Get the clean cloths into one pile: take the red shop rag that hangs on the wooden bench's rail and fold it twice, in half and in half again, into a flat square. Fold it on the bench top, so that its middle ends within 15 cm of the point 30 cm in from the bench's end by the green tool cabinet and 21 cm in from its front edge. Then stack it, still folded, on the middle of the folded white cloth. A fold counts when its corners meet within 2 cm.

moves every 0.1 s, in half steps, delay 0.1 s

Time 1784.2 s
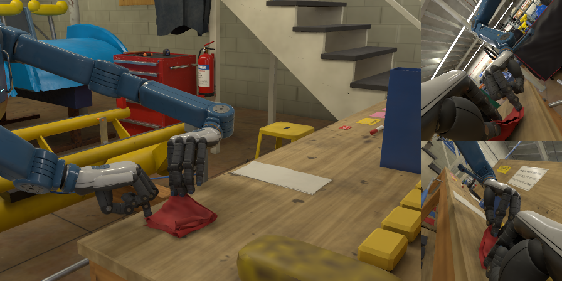C515 R458613495552584511577448536000t530563614i524569677m508562606r486557594l468555585e357504407 L478602509487578439550558564000t518444677i531428679m506427679r482430673l461427655e412547616

R497506500
R497506500
R497506500
hold
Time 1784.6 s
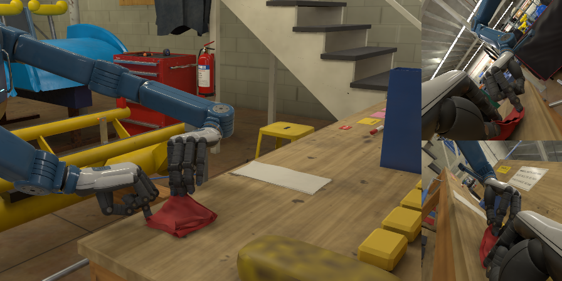C515 R458614495553584511577447536000t530563614i524569677m508562606r486557594l468555585e358504407 L478602509487578439550558564000t518444677i531428679m506427679r482430673l461427655e412547616

Ri500499500
hold
hold
Ri500499500
R497504500
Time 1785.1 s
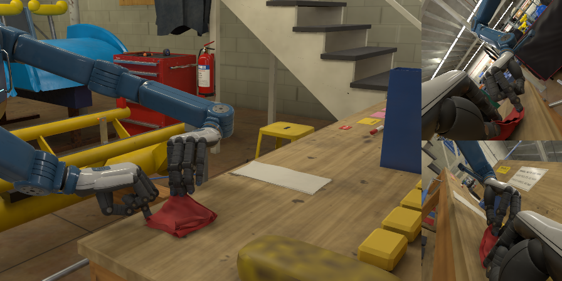C515 R458614495553584511577447536000t530563614i524568677m508562606r486557594l468555585e358504407 L478602509487578439550558564000t518444677i531428679m506427679r482430673l461427655e412547616

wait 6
Ri500498499
hold
hold
Ri501497499
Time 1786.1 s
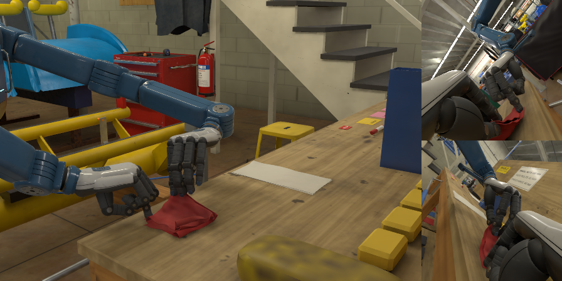C515 R458614495553584511577447536000t530563614i524569677m508562606r486557594l468555585e358504407 L478602509487578439550558564000t518444677i531428679m506427679r482430673l461427655e412547616

Ri501496499 L495496504
Ri501495499 L495496506
Ri500497499 L496496509
L497496510
Ri500498499 L497496510
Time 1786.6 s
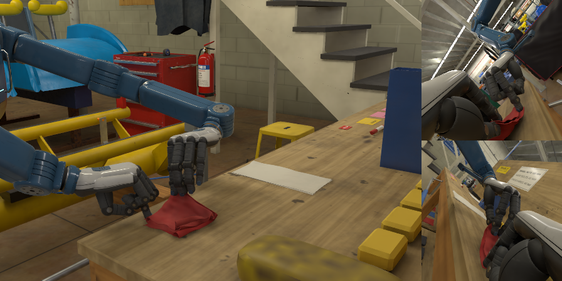C515 R459614495553584511577447536000t530563614i525567677m508562606r486557594l468555585e358504407 L478602509487578439550558564000t518444677i531428679m506427679r482430673l461427655e412547617

L497496510
Ri500499499 L497496510
Ri500501500 L499496509
L497496508
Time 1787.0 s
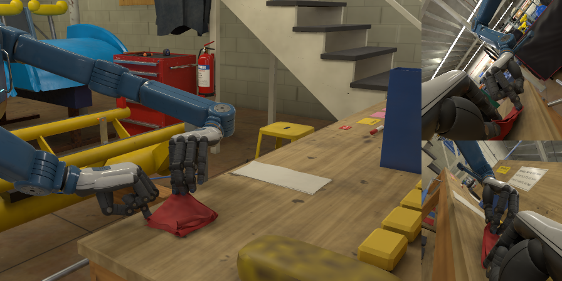C515 R459614495553584511577447536000t530563614i525567676m508562606r486557594l468555585e358504407 L479602511487578439550558564000t518444677i531428679m506427679r482430673l461427655e412547617

hold
Ri500502500
hold
L495496504
Ri499502501
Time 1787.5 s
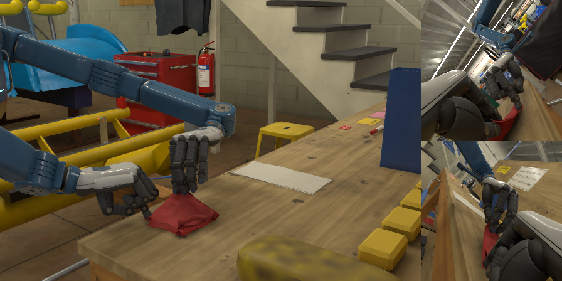C515 R459614495553584511577447536000t530562614i525567676m508562606r486557594l468555585e358504407 L479602511487578439550558564000t518444677i531428679m506427679r482430673l461427655e412547616

Ri499503501
hold
Ri500501500
L492496504
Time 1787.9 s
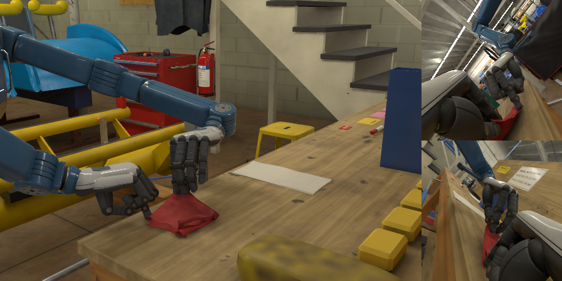C515 R458614495553584511577447536000t530563614i524568677m508562606r486557594l468555585e358504407 L479602511487578439550558564000t518444677i531428679m506427679r482430673l461427655e412547616

hold
Ri499502501
Ri499503501
Ri499502501 L492496504
